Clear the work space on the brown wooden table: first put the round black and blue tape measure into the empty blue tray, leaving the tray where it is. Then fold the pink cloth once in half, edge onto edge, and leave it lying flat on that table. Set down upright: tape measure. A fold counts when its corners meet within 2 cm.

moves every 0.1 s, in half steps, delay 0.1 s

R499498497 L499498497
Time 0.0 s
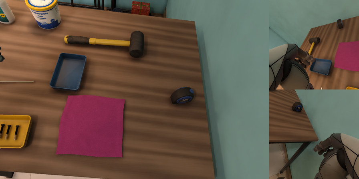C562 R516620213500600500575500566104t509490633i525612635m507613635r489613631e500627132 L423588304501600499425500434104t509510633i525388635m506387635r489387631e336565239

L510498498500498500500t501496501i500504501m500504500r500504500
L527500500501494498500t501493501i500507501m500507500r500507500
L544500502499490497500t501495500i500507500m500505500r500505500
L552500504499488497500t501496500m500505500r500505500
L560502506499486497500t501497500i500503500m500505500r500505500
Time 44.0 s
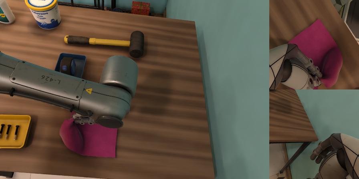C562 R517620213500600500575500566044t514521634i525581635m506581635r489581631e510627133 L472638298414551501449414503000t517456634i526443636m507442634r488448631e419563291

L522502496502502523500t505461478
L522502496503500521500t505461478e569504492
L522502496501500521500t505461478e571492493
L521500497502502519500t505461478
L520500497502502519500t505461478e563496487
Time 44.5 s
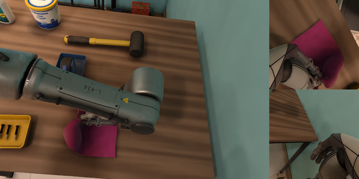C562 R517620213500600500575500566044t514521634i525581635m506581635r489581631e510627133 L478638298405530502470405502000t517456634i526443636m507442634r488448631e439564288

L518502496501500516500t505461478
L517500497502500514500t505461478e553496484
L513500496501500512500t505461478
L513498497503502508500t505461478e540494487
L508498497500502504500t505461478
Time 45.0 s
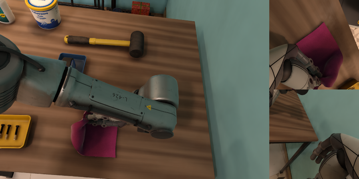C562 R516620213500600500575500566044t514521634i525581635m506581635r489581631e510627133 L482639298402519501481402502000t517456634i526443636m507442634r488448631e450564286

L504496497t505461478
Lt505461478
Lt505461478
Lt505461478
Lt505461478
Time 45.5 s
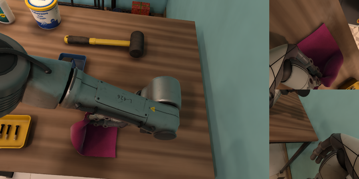C562 R516620213500600500575500566044t514521634i525581635m506581635r489581631e510627132 L483639298402517502483402502000t517456634i526443636m507442634r488448631e453563285

Lt505461478
L499498497t505461478
Lt505461478
Lt505461478
Lt505461478
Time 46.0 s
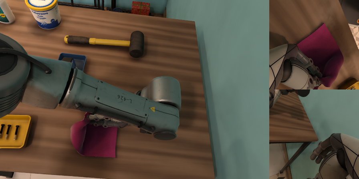C562 R516620213500600500575500566044t514521634i525581635m506581635r489581631e510627132 L483639298402518502483402502000t517456634i526443636m507442634r488448631e453563285

Lt505461478
Lt505461478
Lt505461478
Lt505461478
Lt505461478
L502498496t505461478
L505500498t505461478e515496497
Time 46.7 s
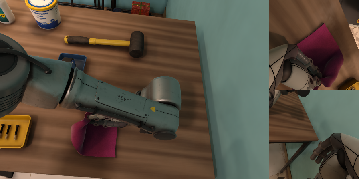C562 R516620213500600500575500566044t514521634i525581635m506581635r489581631e510627132 L483639298402518502483402502000t517456634i526443636m507442634r488448631e453563285

L510500498t505461478
L513500497t505461478e523492494
L513502496501498498500t505461478
L516504495t505461478
L518506496501500498500t505461478
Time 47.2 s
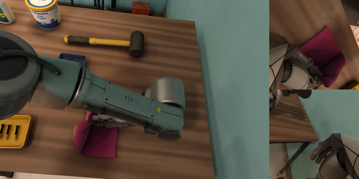C562 R517620213500600500575500566044t514521634i525581635m506581635r489581631e510627133 L486640298402518501482402502000t517456634i526443636m507442634r488448631e457562284

L520508497500500496500t505461478
L517508497501500494500t505461478
L515508497500500491500t505461478
L514508498500500491500t505461478
L513508497500500491500t505461478
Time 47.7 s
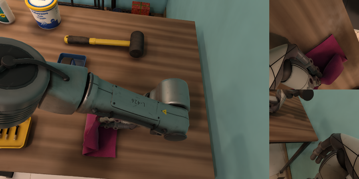C562 R516620213500600500575500566044t514521634i525581635m506581635r489581631e510627133 L491643298403524501476403502000t517456634i526443636m507442634r488448631e460564282

L511508496500500491500t505461478
L507506499500500491500t505461478
L503504499501500494500t505461478
L501500498t505461478
Lt505461478
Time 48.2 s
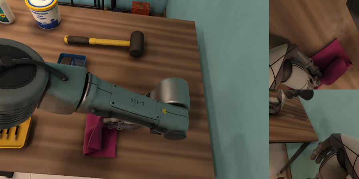C562 R516620213500600500575500566044t514521634i525581635m506581635r489581631e510627133 L493645298404529501471404502000t518456634i526443636m507442634r488448631e459564282

Lt505461478
Lt505461478
Lt505461478
L500498496t505461478
L502498496t505461478
L504496496t505461478
L506496496t505461478
L507496495t505461478
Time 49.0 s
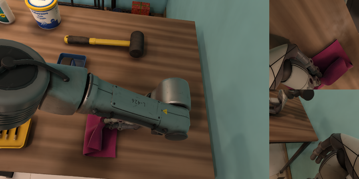C562 R516620213500600500575500566044t514521634i525581635m506581635r489581631e510627133 L494645298404529501471404502000t518456634i526443636m507442634r488448631e460564282

L506496496t505461478
L506494496t505461478
Lt505461478
Lt505461478
Lt505461478
